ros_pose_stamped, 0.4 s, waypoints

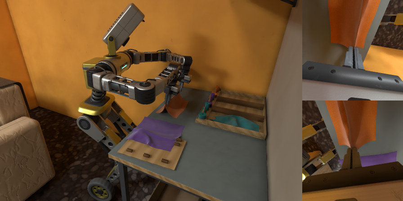R 384 -34 827, -14 3 -99, 96 -25 -15, 2. L 438 173 828, -15 3 -99, -96 24 15, 3. Base. Camera 536 -1020 1321, -22 87 -44, 97 24 -1
right_pose: {position: {x: 0.3843, y: -0.0338, z: 0.8270}, orientation: {x: -0.788, y: -0.611, z: 0.047, w: 0.058}}
right_gripper: {position: 0.0022}
left_pose: {position: {x: 0.4377, y: 0.1728, z: 0.8276}, orientation: {x: 0.614, y: -0.786, z: -0.060, w: 0.048}}
left_gripper: {position: 0.0027}
base: {forward: 0.0000, left: 0.0000, turn_left: 0.000}

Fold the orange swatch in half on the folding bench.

right_pose: {position: {x: 0.3463, y: -0.0250, z: 0.8586}, orientation: {x: -0.783, y: -0.607, z: 0.086, w: 0.107}}
right_gripper: {position: 0.0003}
left_pose: {position: {x: 0.4004, y: 0.1847, z: 0.8613}, orientation: {x: 0.609, y: -0.781, z: -0.111, w: 0.086}}
left_gripper: {position: 0.0056}
